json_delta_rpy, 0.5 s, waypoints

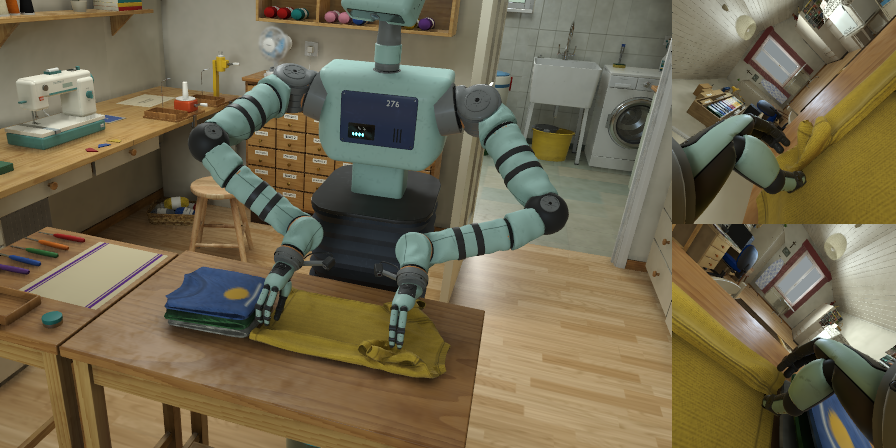R 513 -111 35, 33 -6 -94, 93 -17 34, 36, tips 12 15 105, 18 64 106, 4 63 105. L 509 149 38, 41 2 -91, -91 -4 -41, 38, tips 13 -14 104, 18 -65 105, 3 -64 105. Base. Camera 1459 247 689, -89 -22 -40, -26 96 5

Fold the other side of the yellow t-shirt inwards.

{"right": {"position": {"x": -17.1, "y": 2.6, "z": 47.4}, "rotation": {"roll": 1.1, "pitch": 6.6, "yaw": 2.2}, "thumb": {"thumb_x": 0.0, "thumb_y": 0.1, "thumb_z": 0.0}, "index": {"index_x": 0.0, "index_y": -0.6, "index_z": 0.6}, "middle": {"middle_x": 0.1, "middle_y": -0.1, "middle_z": -0.1}}, "left": {"position": {"x": -19.1, "y": 1.6, "z": 51.6}, "rotation": {"roll": -0.6, "pitch": 8.8, "yaw": -3.5}, "thumb": {"thumb_x": -0.1, "thumb_y": -0.1, "thumb_z": 0.0}, "index": {"index_x": -0.3, "index_y": -0.6, "index_z": -0.2}, "middle": {"middle_x": 0.0, "middle_y": -0.1, "middle_z": 0.0}}}
